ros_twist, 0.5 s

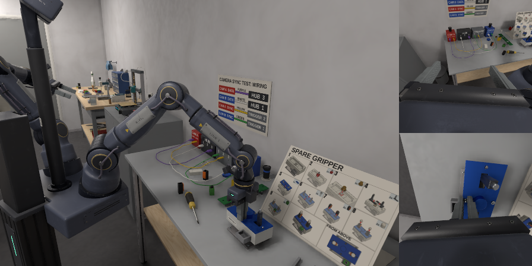R 259 -673 950, 1 0 -100, 97 -24 1, 8. L 250 340 1284, 69 -58 -43, -66 -75 -5, 110. Base. Camera -452 -1004 1497, 77 56 -30, 59 -81 0

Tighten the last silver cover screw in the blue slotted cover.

right_twist: {linear: {x: 0.001, y: 0.000, z: 0.001}, angular: {x: 0.01, y: 0.01, z: -1.94}}
right_gripper: {position: 0.000}
left_twist: {linear: {x: 0.001, y: 0.000, z: 0.000}, angular: {x: 0.00, y: 0.00, z: 0.00}}
left_gripper: {position: 0.110}
cmd_vel: {linear: {x: 0.000, y: 0.000}, angular: {z: 0.000}}
